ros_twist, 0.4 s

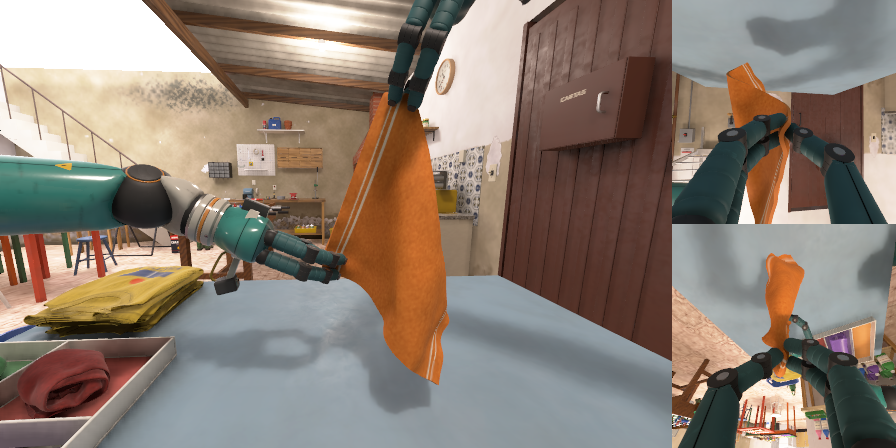R 486 -100 378, 17 33 -93, -92 39 -3, 0, tips 0 -9 144, 12 8 145, -12 8 146. L 517 -14 173, 11 -91 -39, 99 12 2, 0, tips 0 7 146, 12 -5 148, -12 -6 147. Base. Head -3 9. Camera 201 -5 275, 99 -5 -15, -5 -100 0

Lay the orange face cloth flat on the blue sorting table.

right_twist: {linear: {x: 0.004, y: -0.002, z: -0.004}, angular: {x: 0.07, y: -0.02, z: 0.16}}
right_gripper: {position: 0.000}
right_thumb: {thumb_x: 0.000, thumb_y: 0.000, thumb_z: 0.000}
right_index: {index_x: 0.000, index_y: 0.000, index_z: 0.000}
right_middle: {middle_x: 0.000, middle_y: 0.000, middle_z: 0.000}
left_twist: {linear: {x: -0.004, y: 0.080, z: 0.040}, angular: {x: 0.39, y: 0.00, z: -0.02}}
left_gripper: {position: 0.000}
left_thumb: {thumb_x: 0.000, thumb_y: 0.000, thumb_z: 0.000}
left_index: {index_x: 0.000, index_y: 0.000, index_z: 0.000}
left_middle: {middle_x: 0.000, middle_y: 0.000, middle_z: 0.000}
cmd_vel: {linear: {x: 0.000, y: 0.000}, angular: {z: 0.000}}
head: {pan: 0.00, tilt: 0.00}
